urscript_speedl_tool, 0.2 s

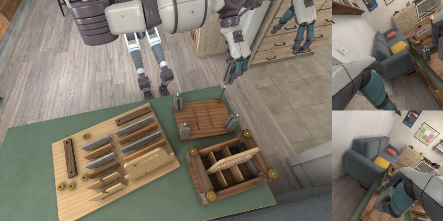R 239 510 482, 2 100 -2, 20 -3 -98, 30, tips 22 31 153, 33 82 154, 9 81 155. L 478 477 605, 1 100 0, -34 0 94, 119, tips 21 14 152, 30 -130 154, 6 -130 154. Camera 1523, -6 86 50, 100 7 0

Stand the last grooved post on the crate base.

speedl(in_tool([0.003, -0.004, 0.031, 0.00, 0.00, 0.00]), a=5) # right
rq_move(223) # right
set_thumb([0.000, 0.000, 0.000]) # right
set_index([0.000, 0.000, 0.000]) # right
set_middle([0.000, 0.000, 0.000]) # right
speedl(in_tool([0.000, 0.000, 0.000, 0.00, 0.00, 0.00]), a=5) # left
rq_move(0) # left
set_thumb([0.000, 0.000, 0.000]) # left
set_index([0.000, 0.000, 0.000]) # left
set_middle([0.000, 0.000, 0.000]) # left
